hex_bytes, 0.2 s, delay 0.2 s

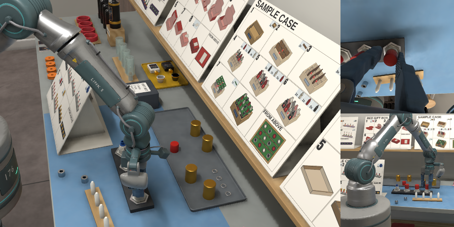R -75 823 856, -1 100 0, -6 0 -100, 38. Base. Camera 881, 1 54 84, 100 -2 0

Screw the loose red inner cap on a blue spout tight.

82380C80A7F77FD56D942800800800
